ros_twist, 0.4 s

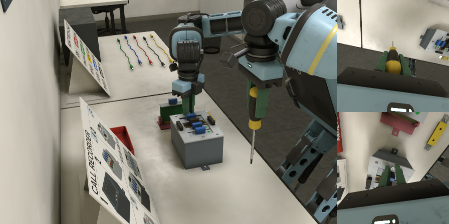R 478 -66 117, 0 0 -100, -84 -54 -1, 15. L 435 313 312, -1 0 -100, 1 -100 0, 29. Base. Camera 794 965 702, -20 -85 -48, -97 25 -4

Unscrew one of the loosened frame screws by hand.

right_twist: {linear: {x: 0.000, y: 0.000, z: 0.000}, angular: {x: -0.01, y: -0.02, z: -1.17}}
right_gripper: {position: 0.015}
left_twist: {linear: {x: 0.000, y: 0.000, z: 0.000}, angular: {x: 0.00, y: 0.00, z: 0.00}}
left_gripper: {position: 0.000}
cmd_vel: {linear: {x: 0.000, y: 0.000}, angular: {z: 0.000}}
